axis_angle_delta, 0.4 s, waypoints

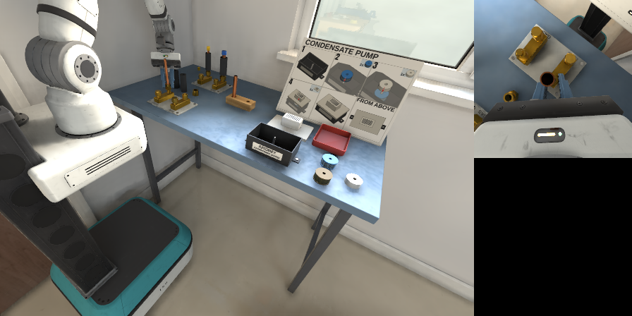R 414 60 857, -36 -34 -87, -70 71 1, 22. Camera -177 -624 1222, 67 36 -64, 54 -84 9

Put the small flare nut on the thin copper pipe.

position: 0.3 -0.1 0.0; rotation: 0.00 0.00 -1.00 22.5; gripper: 1.9
